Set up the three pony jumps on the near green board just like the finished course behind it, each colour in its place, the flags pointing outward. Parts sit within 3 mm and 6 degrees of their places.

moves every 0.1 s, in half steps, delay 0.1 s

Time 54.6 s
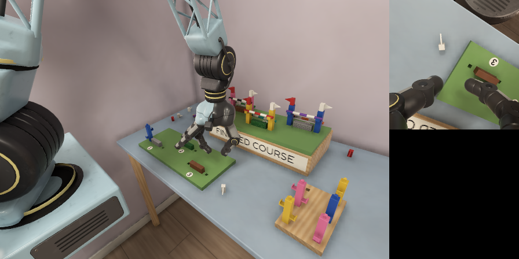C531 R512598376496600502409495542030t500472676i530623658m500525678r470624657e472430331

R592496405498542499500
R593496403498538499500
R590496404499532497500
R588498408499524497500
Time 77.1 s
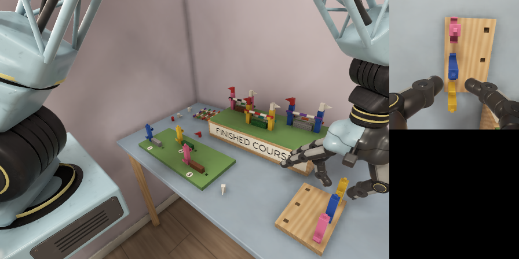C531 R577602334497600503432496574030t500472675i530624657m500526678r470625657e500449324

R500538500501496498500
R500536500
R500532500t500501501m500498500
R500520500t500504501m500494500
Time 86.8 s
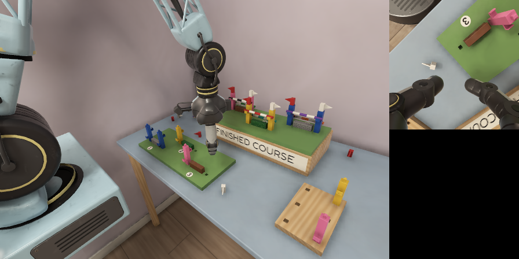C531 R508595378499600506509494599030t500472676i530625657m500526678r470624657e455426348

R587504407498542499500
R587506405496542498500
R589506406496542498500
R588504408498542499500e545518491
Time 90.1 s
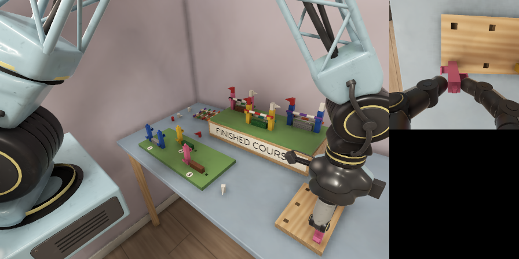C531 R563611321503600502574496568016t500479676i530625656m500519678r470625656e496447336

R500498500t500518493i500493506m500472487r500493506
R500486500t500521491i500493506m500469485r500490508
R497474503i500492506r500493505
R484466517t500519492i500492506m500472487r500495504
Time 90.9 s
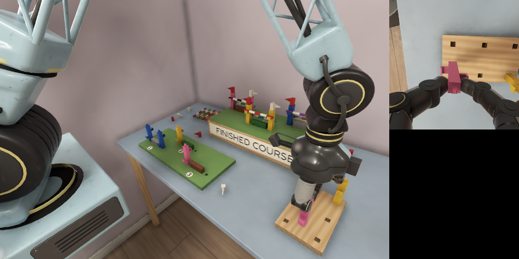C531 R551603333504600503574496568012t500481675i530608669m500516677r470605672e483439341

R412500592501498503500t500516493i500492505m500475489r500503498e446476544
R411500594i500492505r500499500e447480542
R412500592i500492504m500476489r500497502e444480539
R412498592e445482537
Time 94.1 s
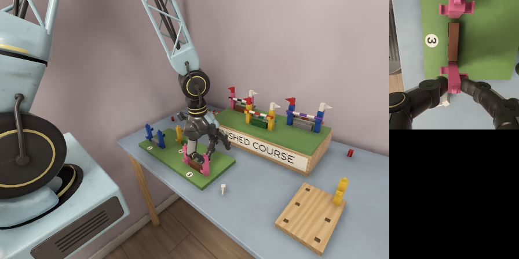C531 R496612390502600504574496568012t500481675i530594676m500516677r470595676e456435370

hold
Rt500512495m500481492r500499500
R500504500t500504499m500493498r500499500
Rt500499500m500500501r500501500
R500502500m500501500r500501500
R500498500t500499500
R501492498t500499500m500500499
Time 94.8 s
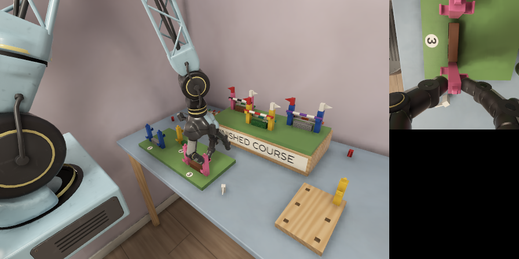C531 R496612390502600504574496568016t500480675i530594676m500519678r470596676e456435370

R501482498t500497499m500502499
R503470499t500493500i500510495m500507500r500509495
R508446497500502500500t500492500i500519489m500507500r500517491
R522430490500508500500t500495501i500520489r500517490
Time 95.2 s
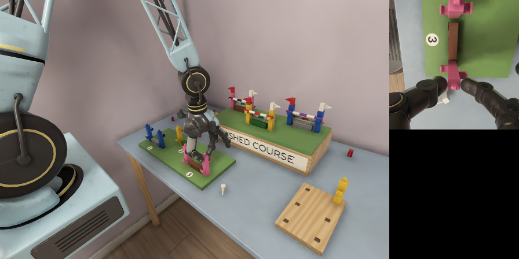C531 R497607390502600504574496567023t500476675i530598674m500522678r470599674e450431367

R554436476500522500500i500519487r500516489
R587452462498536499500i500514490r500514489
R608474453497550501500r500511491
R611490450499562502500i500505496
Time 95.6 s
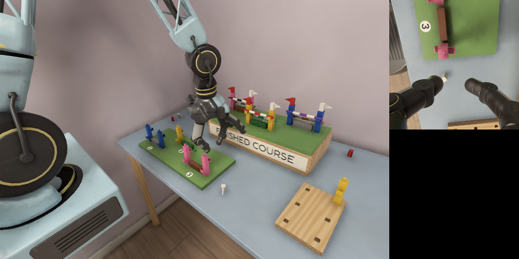C531 R511594384504600504586495551031t500472676i530621660m500526678r470619661e449429363

R615502448498566499500i500502498r500503497
R615506446498564499500r500502499
R615506446498564499500i500502498
R615506446499566497500i500503497
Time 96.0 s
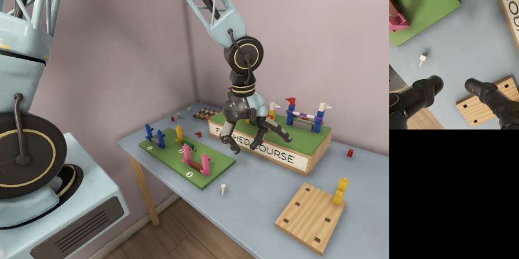C531 R535595372503600501600497505031t500472676i530622659m500526678r470625656e462437369

R615506448499564497500e564552539
R615506448499564497500e566560540
R616506448499564497500i500504496
R615506448499562497500
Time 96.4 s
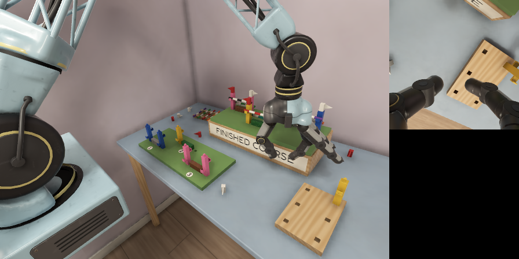C531 R560596361503600498590496457031t500472676i530622659m500526678r470625657e476450377

R610506448501552498500
R600506452501540498500
R580508461501524498500
R560508472499512497500
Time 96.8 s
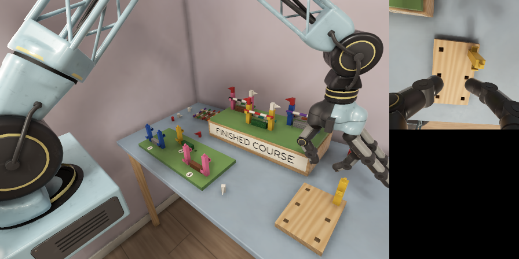C531 R583597350502600497569496428031t500472676i530622659m500526678r470625657e492462378

R538508482e527526499
R519508491e515516500
R508506497e506506501
hold
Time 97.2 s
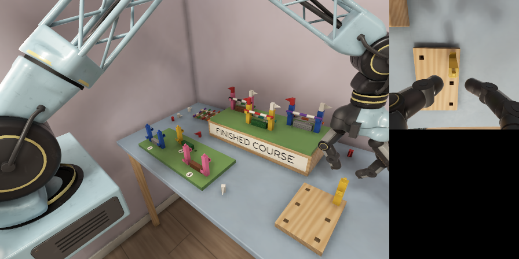C531 R590599347503600497567496426031t500472676i530622659m500526678r470625657e496467378

hold
hold
hold
hold
R498510499
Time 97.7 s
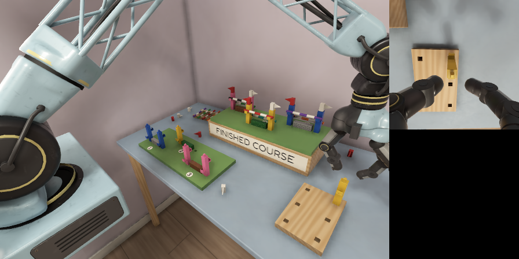C531 R590599347503600497567495426031t500472676i530622659m500526678r470625657e496466378

R496522500502498501500
R497534501502496501500
R500540500
R500538500
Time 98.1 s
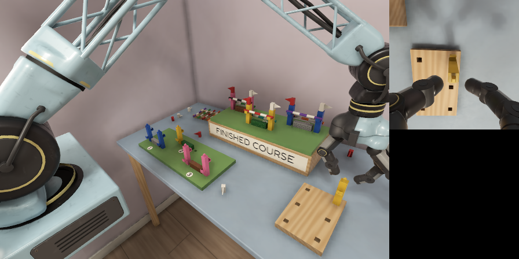C531 R590606347503600497568496427031t500472676i530622659m500526678r470625657e499469377

R500530500t500501500i500503498m500499500
R500520500500500500500t500505500m500496500
R500512500t500508500m500492500
Rt500505500m500490500
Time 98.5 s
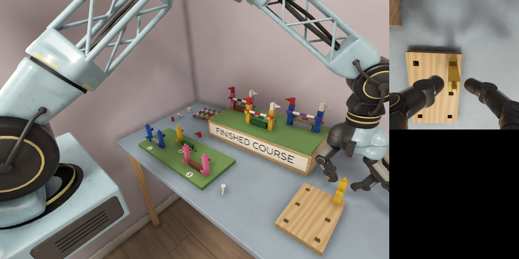C531 R590611347503600497568496427024t500476676i530624657m500523678r470625657e501472377

Rt500505500m500496500
Rt500504500m500496500
Rt500508498i500497502m500489496r500498501
Rt500515493i500493506m500476489r500495504
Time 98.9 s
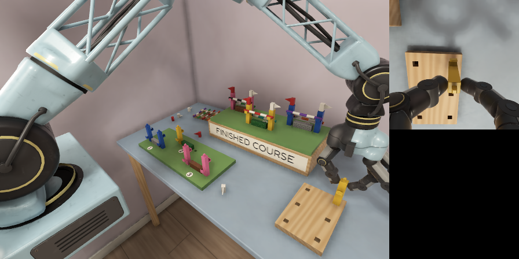C531 R590611347503600497568496427015t500480676i530624657m500518678r470624658e501472377

Rt500519491i500493506m500470484r500492507
R500498500t500516493i500492506m500475488r500492506
R500486500t500516493i500492506m500474488r500492506
R497470503t500517493i500492506m500473488r500492506
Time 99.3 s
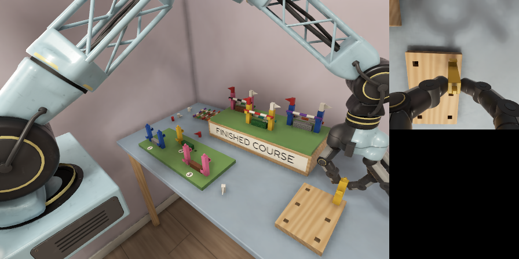C531 R590610347503600497568496427012t500481675i530615665m500516677r470615665e500471377

R480458515500494500500i500492505r500492505
R460454531500486500500i500492505r500492505e451458513
R434468552500468500500i500492505r500492505
R414486567500450500500i500492505m500474488r500492505
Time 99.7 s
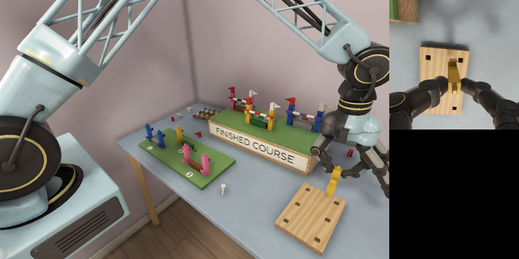C531 R582602353504600498577496436012t500481675i530606671m500516677r470606671e491462378

R408498571499432502500i500492504r500492504
R412502571499418502500t500516494i500493503m500475489r500495503
R416504568499414502500
R417502564500414500500i500496502r500497501
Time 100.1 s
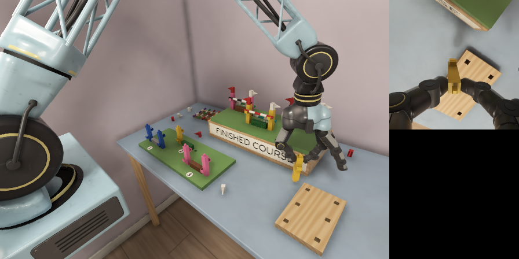C531 R563602368504600500599496488012t500481675i530597675m500516677r470599675e479450375

R418502567500414500500t500515494r500498500e462462481
R420502568499414502500m500476489r500499500e468470484
R418504567499412502500m500477489r500498501e473474482
R419504565501414503500t500514494m500477490e476476481
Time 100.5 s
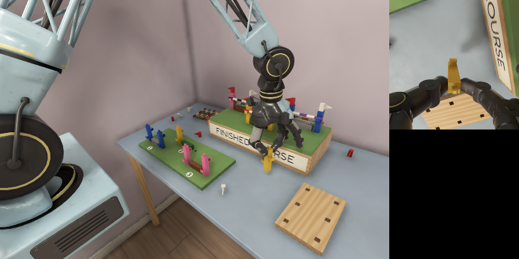C531 R545603383504600502585496552012t500481675i530594676m500516677r470597675e471443371

R419502565501414503500e478478481
R419504565501414503500e480482485
R419502565502414501500
R417502566502414501500
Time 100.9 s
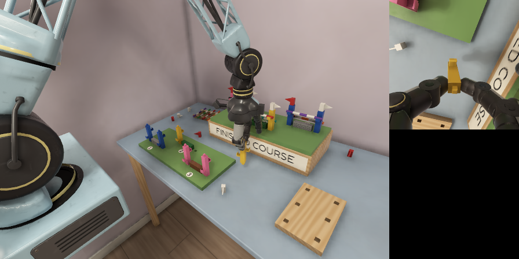C531 R527603397501600504536496593012t500481675i530594677m500516677r470595677e466439368

R418502569500414500500
R418504567499414502500
R416504568501414503500t500514495
R416504568501418503500
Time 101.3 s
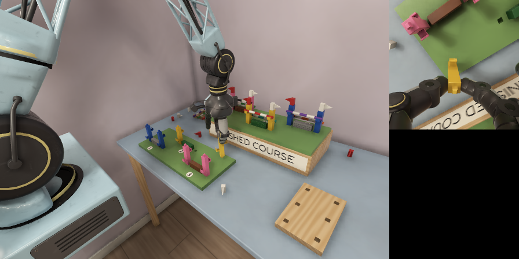C531 R509604412499600503471496596012t500481675i530594677m500516677r470595677e463437368

R415504570502430501500
R418506569500444500500m500478490e476504529
R427508558500464500500e475506533
R442510547502482501500e482506527
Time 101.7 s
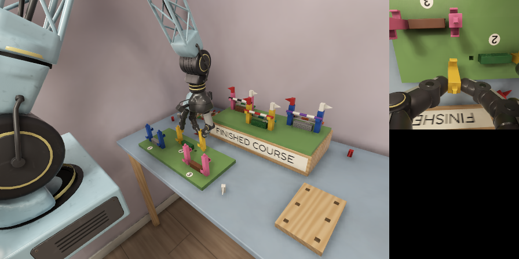C531 R491605426498600502434497575012t500481675i530594677m500516677r470595677e458438374

R466510529
R483508514t500513495m500479491
R493504506
R497502501
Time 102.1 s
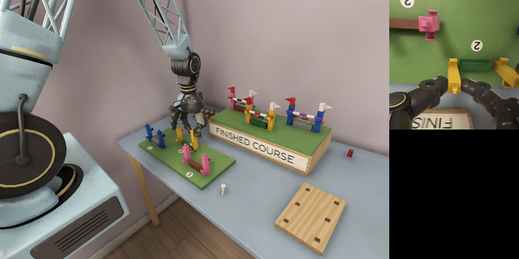C531 R486607430497600503432496573012t500481675i530594677m500516677r470595677e457439377

R500500500
hold
hold
R502504501499500502500
R502508501
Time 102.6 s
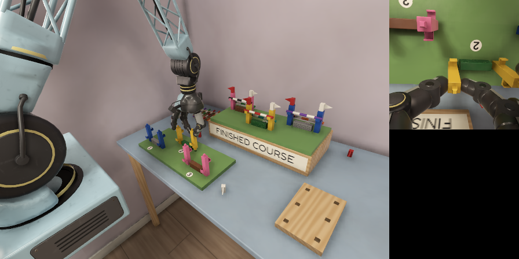C531 R486608430497600503432496573012t500481675i530594677m500516677r470595677e457439377

R502508501
R500508500
R498508499
R500506500
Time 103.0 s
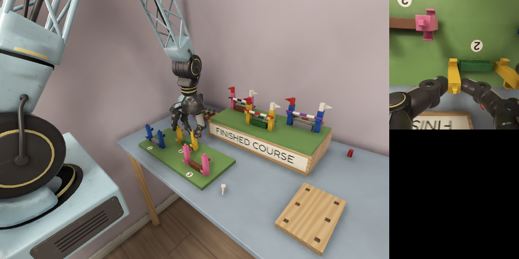C531 R486610430496600503432495573012t500481675i530594677m500516677r470595677e458441378

R500504500
R500506500
R500508500
R500506500
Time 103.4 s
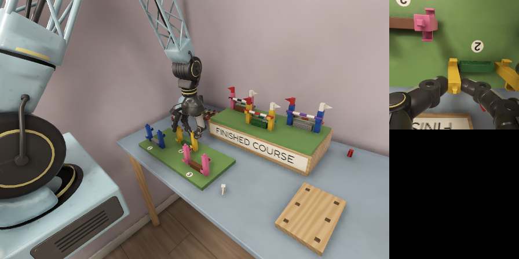C531 R486611430496600503432495573012t500481675i530594677m500516677r470595677e459441379

R500506500
R500506500
R500504500
R500500500
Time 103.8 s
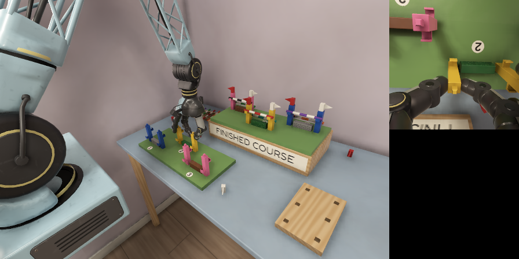C531 R486612430496600503432495573012t500481675i530594677m500516677r470595677e460442380

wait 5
Rt500508497m500487495
R501502498t500501499m500498499
Rt500499500m500501500
R500502500
R500498500t500499500
R500492500t500499500m500500499
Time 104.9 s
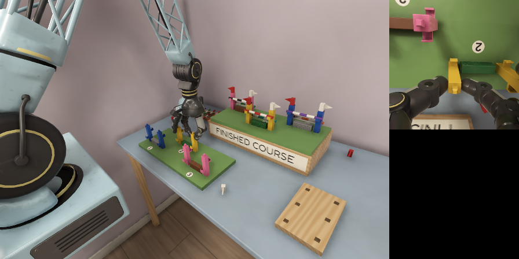C531 R486612430496600503432495573016t500480676i530594677m500519678r470595677e460442380

R500482500t500496500m500503500
R500470500t500495500m500504500
R500454500
R498446504t500498500i500514493r500514493
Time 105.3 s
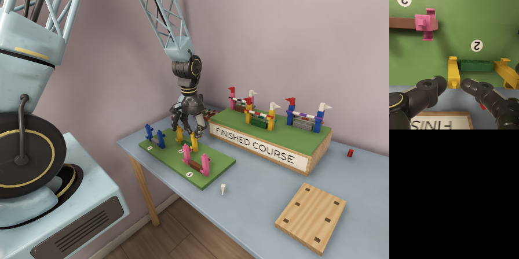C531 R486607430496600503432495573022t500476676i530594677m500521678r470595677e457438376

R503462519500504500500t500499500i500517491r500519490
R506490536500514500500i500517490m500501500r500518489
R510518552499532502500i500516489r500513491
R511534566500550500500i500514489r500510492
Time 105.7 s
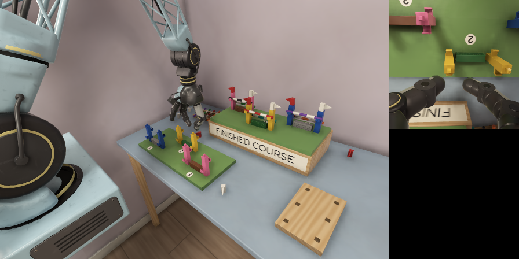C531 R487601436496600503438495578025t500475676i530611668m500523678r470612667e455439378

R512550577501568498500i500511491r500510491
R511556584501578498500r500507494
R513556580501576498500i500503497r500505496
R512552573501566498500i500502499e471560581
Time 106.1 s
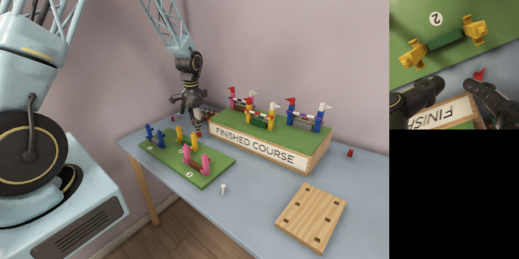C531 R490612452498600504484496599026t500475676i530623658m500523678r470623658e452450396

R510544561501548498500
R508538552501528498500
R506528531501514498500
R503520512
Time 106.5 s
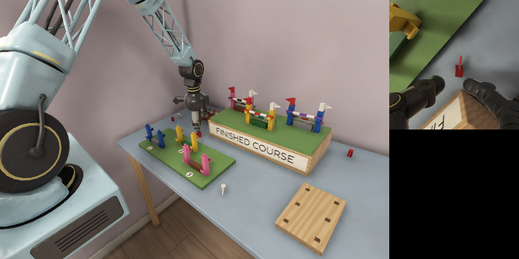C531 R492621465500600503516497599026t500475676i530625657m500523678r470625657e448460407

R501510503503500499500
hold
hold
hold
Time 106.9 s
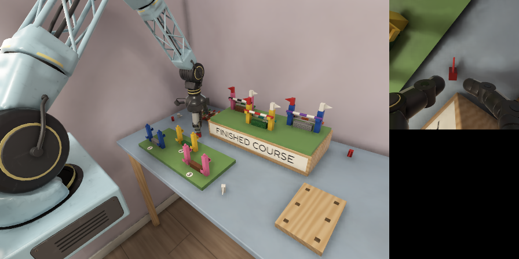C531 R492623466501600504517496599026t500475676i530625657m500523678r470624657e449461408

R498512499500502500500
R499524497500504500500
R500534500
R500536500t500501500m500499500
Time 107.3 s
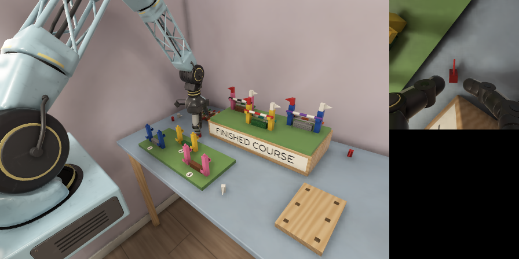C531 R492626466501600504518496598026t500475676i530625657m500523678r470624657e450464410

R500526500t500505500m500495500
R500514500t500508500m500492500
R500504500t500502499m500497499
Rt500509497i500497502m500487495r500498502
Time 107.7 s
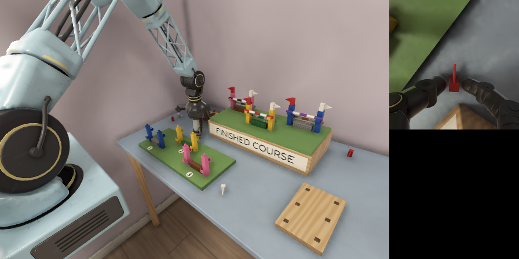C531 R492631466501600504518496598016t500479676i530625657m500518678r470624657e451466411

Rt500501500i500500499m500499500r500500499
Rt500503501i500501499m500498501
Rt500504499i500500501m500493498r500499500
Rt500513494i500496504m500479490r500498501
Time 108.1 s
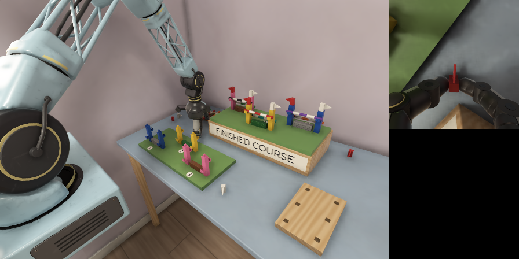C531 R492631466501600504518496598012t500481676i530625657m500516678r470621661e451466411

R499498497t500519490i500493506m500469483r500496503
R498486499i500490508m500471485r500495504
R500468500500496500500t500519491i500492506m500470484r500496503
R496446498500480500500t500519492i500494504r500497502
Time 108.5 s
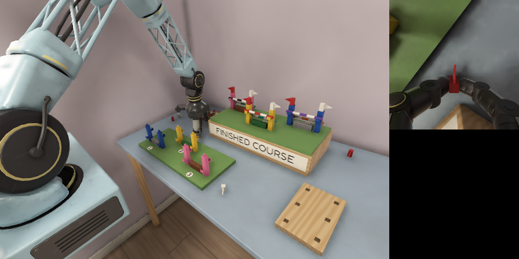C531 R492629466501600504518496598008t500483674i530613667m500514676r470612668e450464410

R493430495500460500500r500498502
R487426490500438500500
R483432488500424500500e512452448
R475440487499416502500i500504498r500499501e511458450
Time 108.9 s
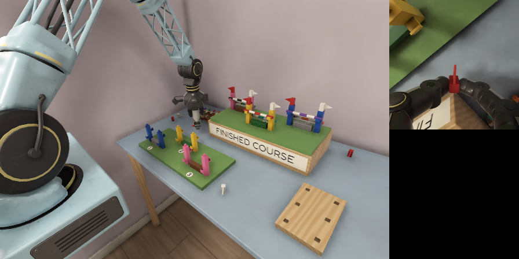C531 R489615464500600505482495598008t500483674i530604673m500514676r470608670e452453399

R466444483497414501500r500496502e511460450
R459452478497416501500e511464450
R456458476499416502500e507468453
R450468474499416502500i500499500r500496502e505472459
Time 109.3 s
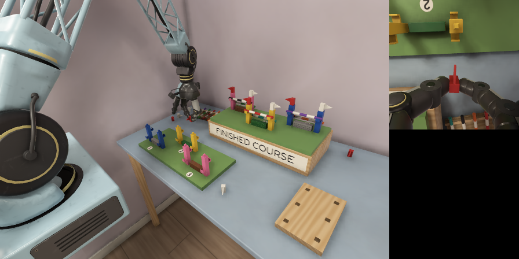C531 R482603460497600503427496568008t500483674i530608671m500514676r470604672e453445389

R446474474500416500500i500498501r500495502
R442482473500416500500
R440488472499416502500i500495503r500495502
R441490470497416501500r500495502
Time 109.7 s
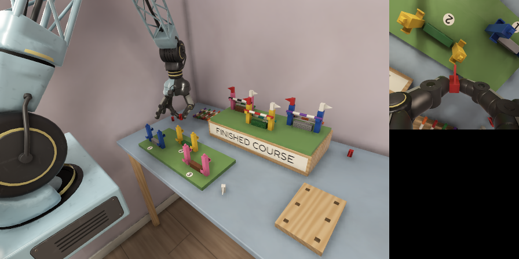C531 R470598454496600501401496510008t500483674i530606671m500514676r470599674e454440381

R439492469498416499500
R435496469499420502500
R437498468499426502500
R443504471499444502500
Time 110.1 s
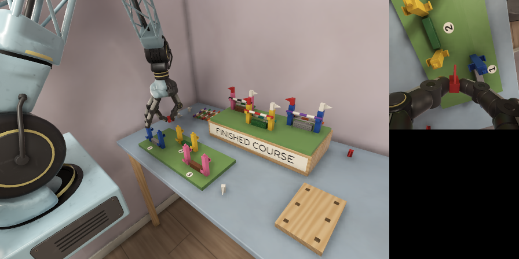C531 R456597448497600498413496450008t500483674i530602674m500514676r470595676e454437376

R448512475500466500500
R465516485500484500500
R484516491
R496510498499500502500
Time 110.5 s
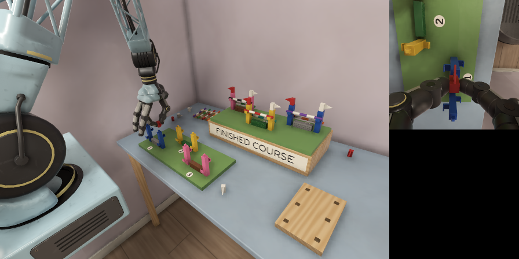C531 R447599443498600497427496431008t500483674i530602674m500514676r470595676e452437377

hold
hold
hold
R500504500498500504500
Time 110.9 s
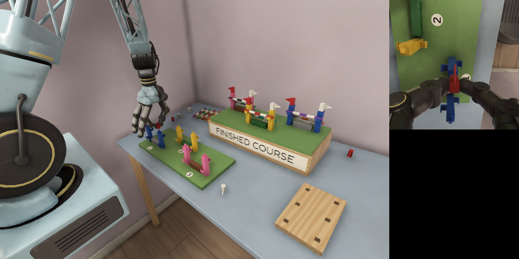C531 R447600443497600497427496432008t500483674i530602674m500514676r470595676e453438377

R502506501497500507500
R502508501e513508506
R500508500e502504505
R498506499e499504506
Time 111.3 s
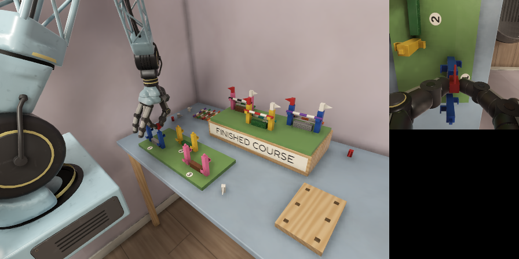C531 R447602443494600495427492432008t500483674i530602674m500514676r470595676e455439379

R502506501e500502504
R502506501e503502503
R498506499e503504503
R501506498e501502503
